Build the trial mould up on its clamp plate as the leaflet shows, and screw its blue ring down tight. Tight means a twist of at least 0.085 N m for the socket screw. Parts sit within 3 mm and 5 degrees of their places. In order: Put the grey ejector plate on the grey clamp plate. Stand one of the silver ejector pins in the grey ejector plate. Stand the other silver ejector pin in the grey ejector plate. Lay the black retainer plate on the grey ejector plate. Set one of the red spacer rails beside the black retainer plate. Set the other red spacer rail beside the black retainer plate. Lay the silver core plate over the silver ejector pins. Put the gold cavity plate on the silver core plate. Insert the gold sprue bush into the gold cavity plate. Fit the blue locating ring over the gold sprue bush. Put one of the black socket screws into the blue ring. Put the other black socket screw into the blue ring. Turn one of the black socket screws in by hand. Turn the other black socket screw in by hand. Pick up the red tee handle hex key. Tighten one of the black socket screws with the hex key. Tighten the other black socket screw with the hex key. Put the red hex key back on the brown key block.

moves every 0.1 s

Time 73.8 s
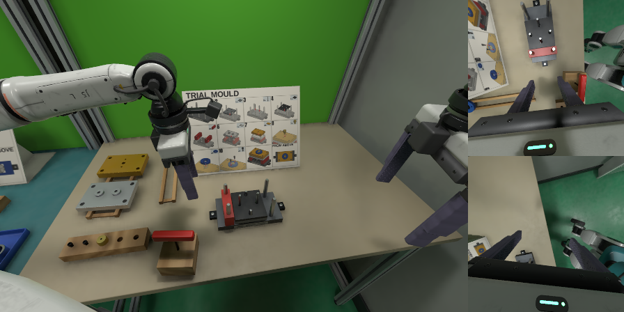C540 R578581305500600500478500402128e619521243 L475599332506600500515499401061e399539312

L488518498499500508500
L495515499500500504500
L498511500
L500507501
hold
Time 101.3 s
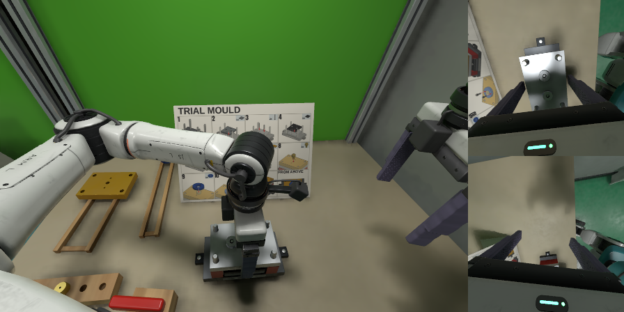C540 R578580305499600500478500402128e619521243 L508618305500600499507499400114e436555325

L500491499
L501483499
L500474500
L497471501500498500500
L489475505500491500500
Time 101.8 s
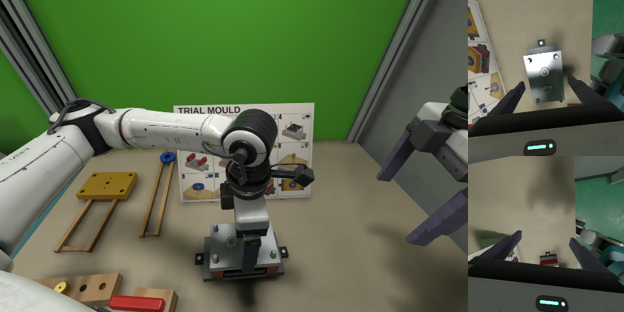C540 R578580305499600500478500402128e619521243 L507607305501600499508499400114e436550326

L478482511500483500504
L466488517500474500500
L458493520500467500500
L455497521500464500500
L454499522500464501500
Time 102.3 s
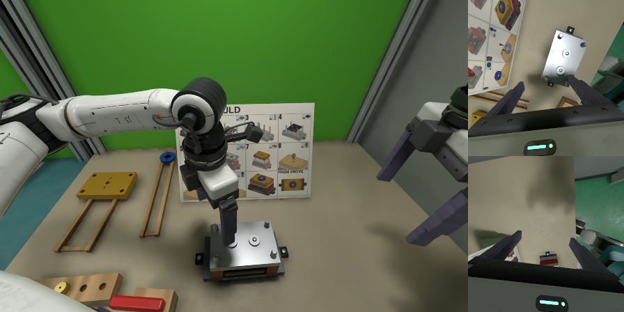C540 R578580305499600500478500402128e619521243 L489601314502600500556499417118e415547321

L455499523499464501500
L455499524500464500500
L455499524500464501500
L454499523500464501503
L455499523500464501500
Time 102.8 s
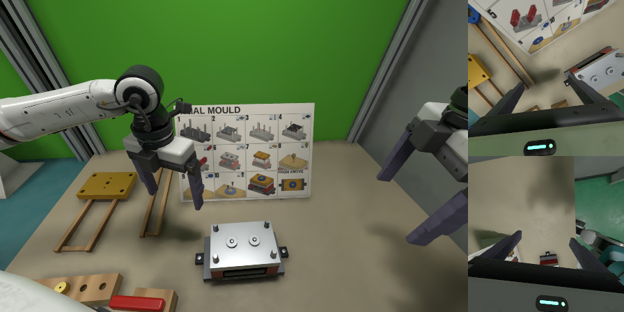C540 R578580305499600500478500402128e619521243 L463601326501600500596499472118e392546306

L455499523500464501500
L455498523500464501500
L455498522501464501497
L455498522501465500500
L456498522500465500500
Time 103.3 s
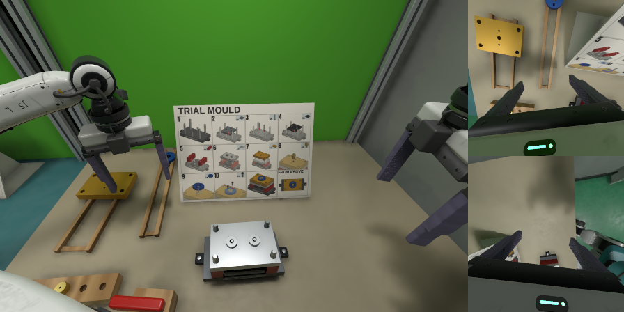C540 R578580305499600500478500402128e619521243 L438600338501600501592499540121e380545293

L456498523500464501508
L455499523500464501500
L455500523501464501500
L455502522501464501500
L456505521500465501500
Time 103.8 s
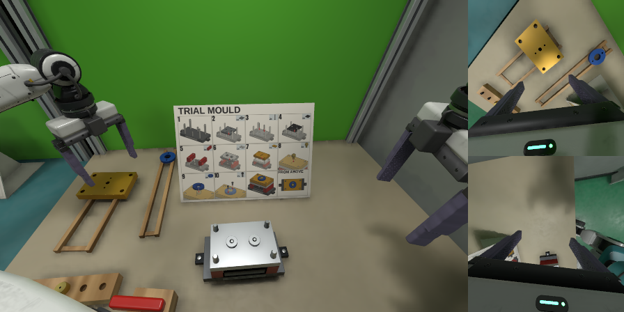C540 R578580305499600500478500402128e619521243 L414600350500600501545499589119e377544287

L459512520500467501500
L466524517501473501500
L474531513501480501500
L484530508501488500500
L493525504501495500500
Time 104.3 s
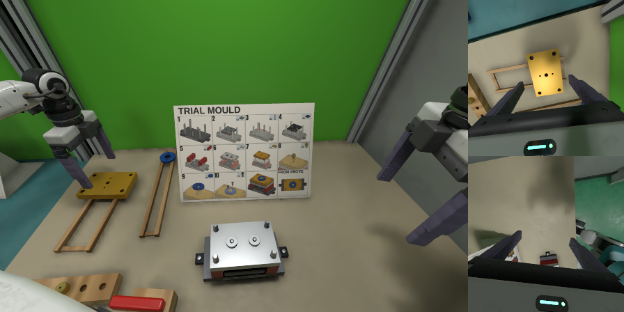C540 R578580305499600500478500402128e619521243 L398612358500600500501500600119e376545287

L498518502500498501500
L500512501
L501508500
L501505500
hold
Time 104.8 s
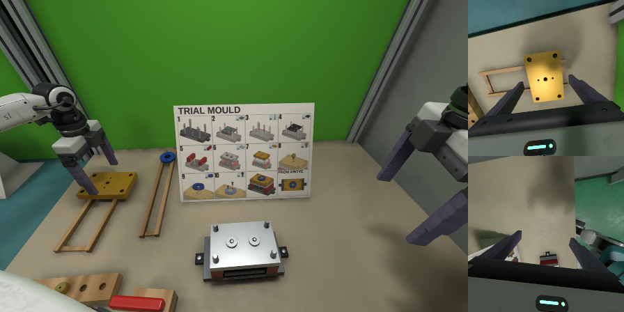C540 R578580305499600500478500402128e619521243 L397618358499600500499500600119e377546287

hold
hold
L499506499
L499513498
L499516499
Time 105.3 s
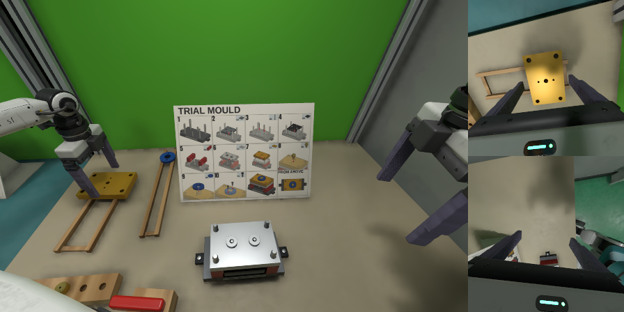C540 R578580305499600500478500402128e619521243 L397622358499600500499500600119e377546287

L500516500
L501514500
L501511500
L500508500
L499505500
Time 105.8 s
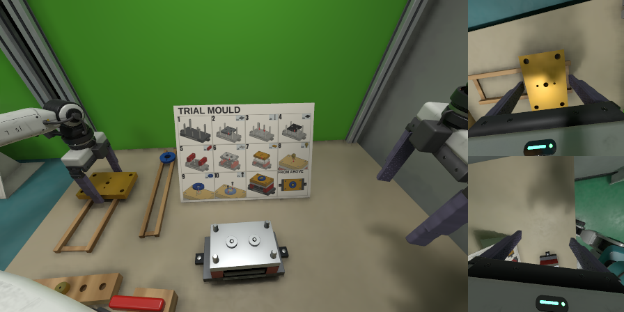C540 R578580305499600500478500402128e619521243 L397628358499600500499500600119e377547288

L500502500
hold
L500500500500500500460
L500500500500500500460
L500500500500500500460
hold
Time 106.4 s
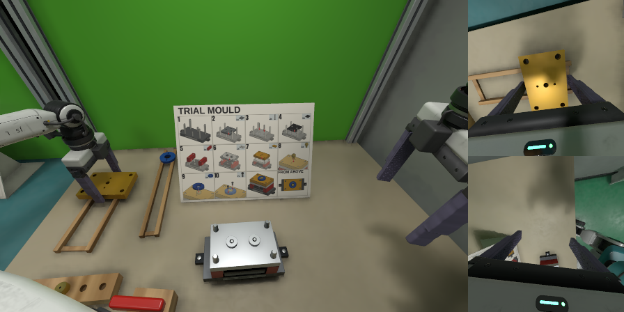C540 R578580305499600500478500402128e619521243 L397629358499600500499500600101e377547288

L500500500500500500460
L500500500500500500490
L500500500500500500490
L500500500500500500490
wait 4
L501491500
L502481499
L505469498501503499500
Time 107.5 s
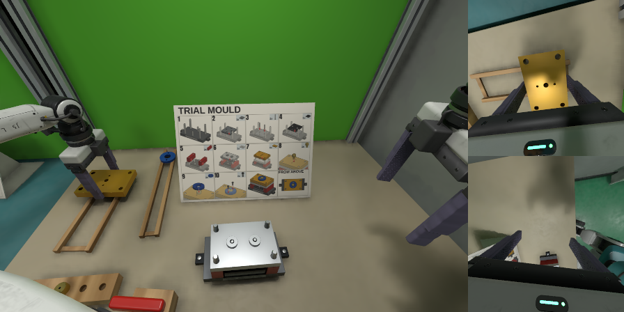C540 R578580305500600500478500402128e619521242 L398624357499600500500500600100e377547287

L511460494501509500500
L524461489500519500500
L537468483500529500500
L544478478500535500500
L546484476500537500500
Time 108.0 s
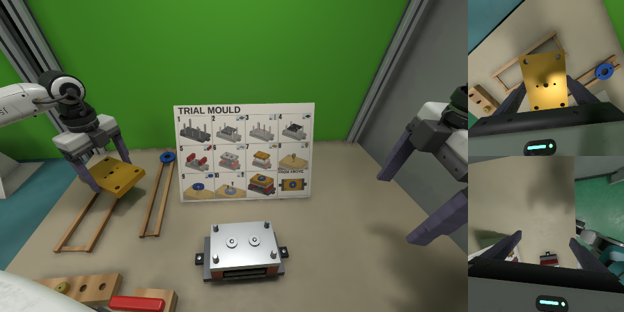C540 R578580305500600500478500402128e619521243 L414609349499600501546499589100e376544285

L548488477499538499500
L549490479499538499500
L550491478500538499500
L549490475500538499500
L548489475499538500500
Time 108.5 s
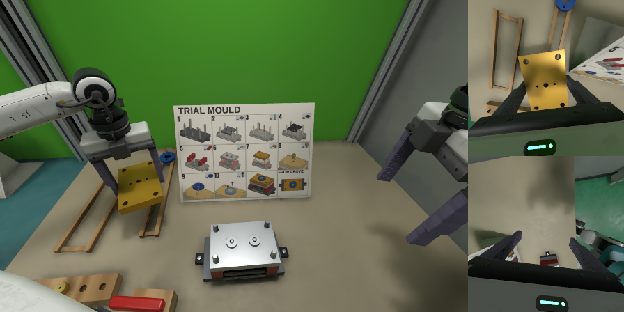C540 R578580305500600500478500402128e619521243 L440604337500600501594499535100e380547292

L548489476499538500500e518503525
L548490476500538499500e522501526
L547490475500538499500
L547490475500538500500
L547489476500537500500
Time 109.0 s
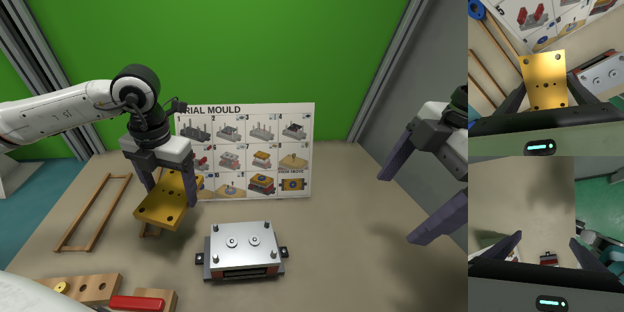C540 R578580305500600500478500402128e619521243 L466600324500600501593500463100e394549307

L548489477499537499500
L550489476499538499500e544490528
L549488476500538499500e546483525
Re501502500 L547489477500537500500e546481520
L544494477500536500500e546488517
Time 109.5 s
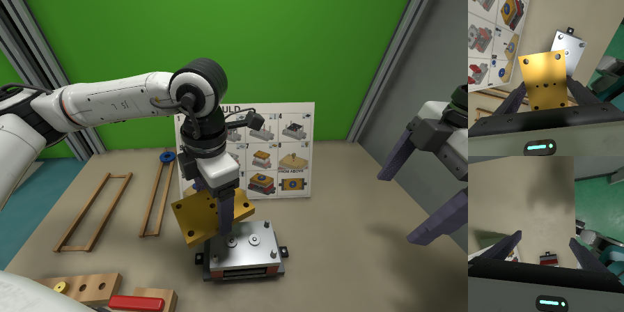C540 R578580305500600500478500402128e619521243 L493596312500600500545500411100e418544322

L541500478500534499500e544496512
L533509481500527499500e535505508
L524513487500519499500e525508504
L514513493499511500500e514508502
L506510497500505500500e505506501
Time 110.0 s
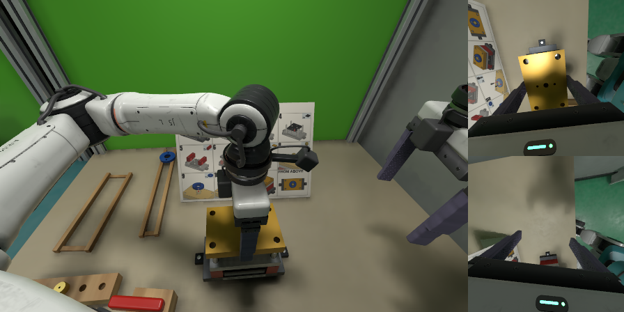C540 R578580305499600500478500402128e619521243 L507602304500600499507499400100e436546326

Re500497499 L502507499e500504500
L501505500e499503500
L500501500e499500500
L499499500500500500500e499500500
Le499499500
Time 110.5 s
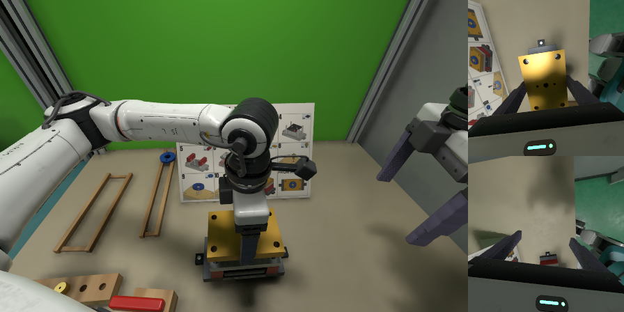C540 R578580305499600500478500402128e619521243 L507605304500600499507499400100e436548326

hold
hold
hold
L500502500
L500506500
L500507500
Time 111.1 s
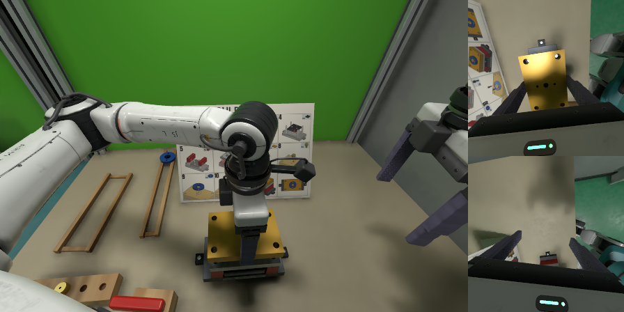C540 R578580305499600500478500402128e619521243 L507607305500600500507500400100e436549326

L500506500
L500506500
L500506499
L500507500
L500507500
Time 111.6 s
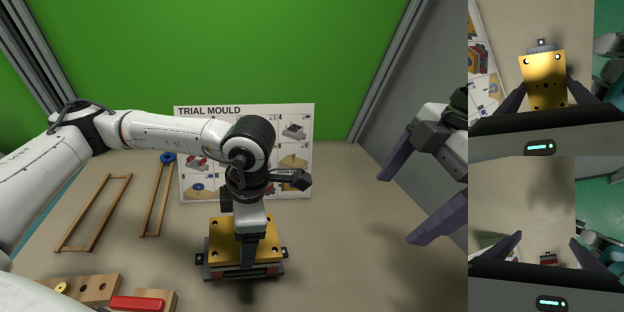C540 R578580305499600500478500402128e619521243 L507612305500600500507500400100e436551325

L500505500
L500503500
hold
hold
L500498500
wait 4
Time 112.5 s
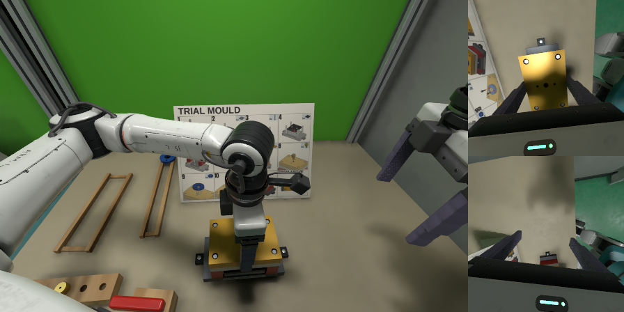C540 R578580305499600500478500402128e619521243 L507613305500600500507500400100e435552325

hold
hold
hold
L500497500500500500514
L500500500
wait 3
L500496500
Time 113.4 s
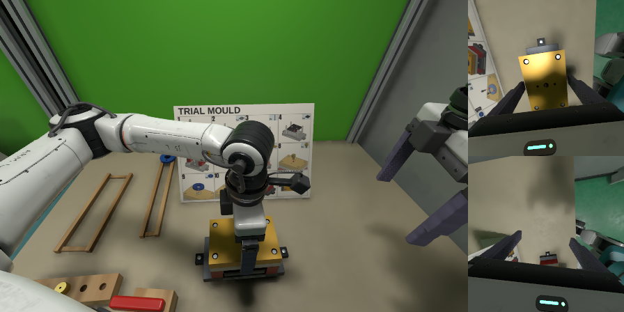C540 R578580305499600500478500402128e619521243 L507613305501600500507500400114e435552325

L500488500
L498477500500499500500
L494467500499496500494
L482467500499489501500
Re500500500 L467477501500480502489e471478495
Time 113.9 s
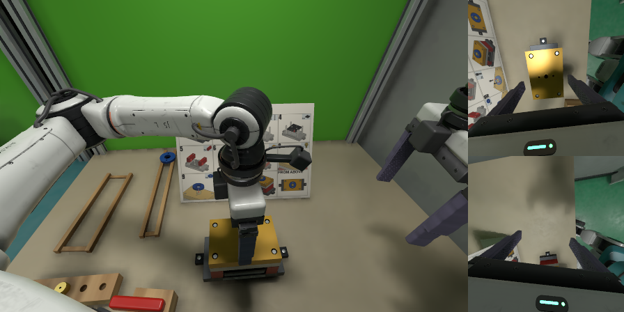C540 R578580305499600500478500402128e619521243 L504600305500600499515499401113e433546326

L456490501499473503500e456479490
Re500500500 L449501501498469503494
L447508501498467503500e445504480
L447512499499467502494
L446514498498467503500
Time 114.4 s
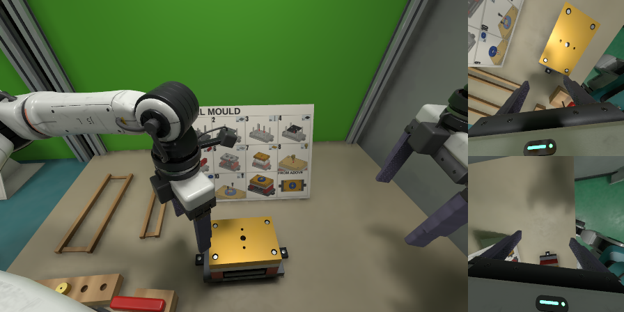C540 R578581305499600500478500402128e619521243 L476602305498600497567499425091e405543316

L446513499498467503494
L446513499498467502500
L445512498497466502492
L446511496497465501500
L450510493497464501491
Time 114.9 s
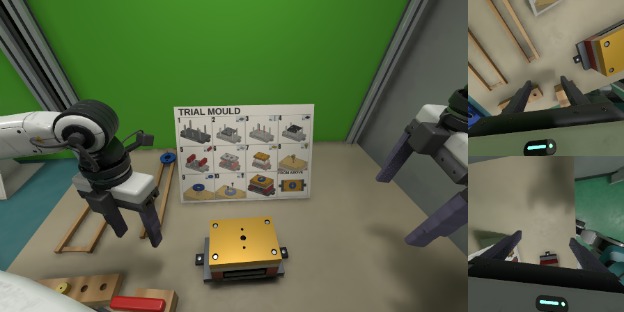C540 R578581305499600500478500402128e619521243 L447608304500600490598498481077e376544287

L453509489497463501500e473497435
L456507487497462501491e479498434
L460505485497462500500e487496435
L464503482497463500490e493494436
L468503479498464499500e500494436
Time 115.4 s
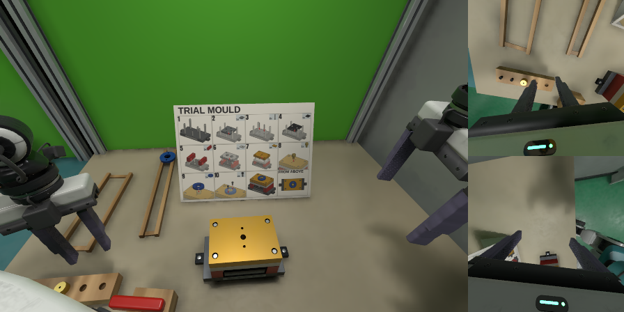C540 R578580305499600500478500402128e619521243 L423611296509599487586499551049e367540250

L472504478498465499495e505495438
L477505481498470499500e508495449
L482506485498476499500e509498461
L487506490499483500500
L491507492499489500500
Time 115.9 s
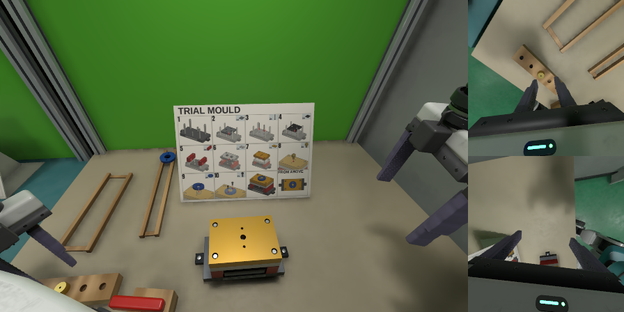C540 R578580305499600500478500402128e619521243 L412614286517598491550499587044e371538225

L495507495500494500500
L497507497500497500503
L499505498
hold
hold
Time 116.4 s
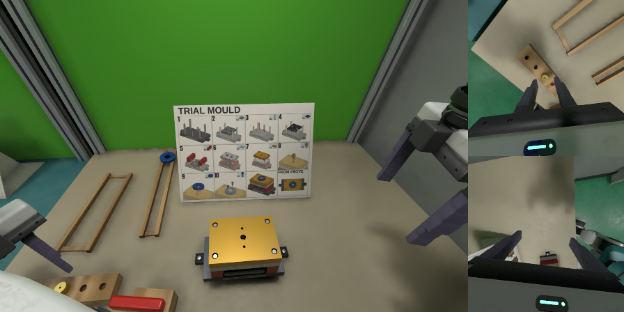C540 R578580305499600500478500402128e619521243 L411617284518598492544499590046e372538222

L500500500500500500496
hold
hold
L500505500500500500505
L500510499
L500513498
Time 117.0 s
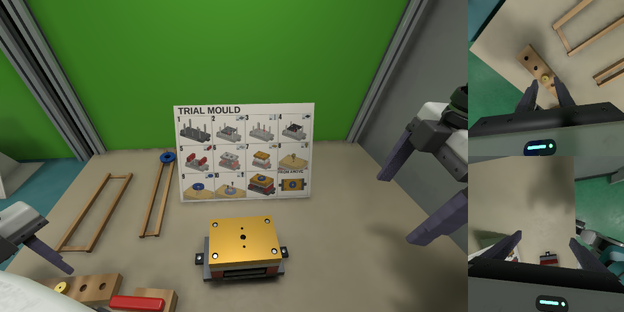C540 R578580305499600500478500402128e619521243 L411619284518598492544499590042e372538222

L500513498
L500511499e499503501
L500508500e499504501
L500506500
L500504500
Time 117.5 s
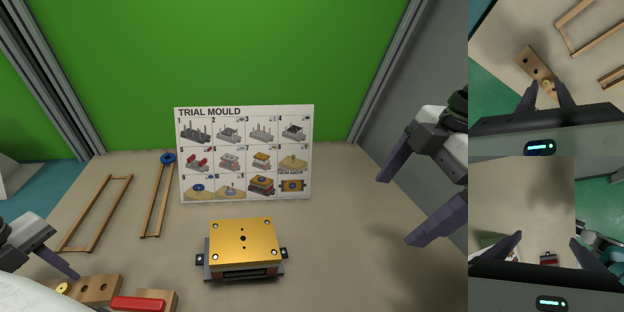C540 R578581305500600500478500402128e619521243 L411625283518598492544499590042e371540223

hold
hold
L500500500500500501460
L500500500500500501460
L500500500500500500460
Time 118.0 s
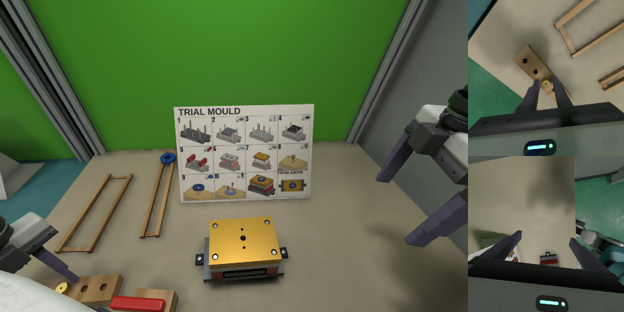C540 R578581305499600500478500402128e619521243 L411626284517598492544499590025e371540223

L500500500500500500466
hold
hold
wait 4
L500491500
L501482500500501500500
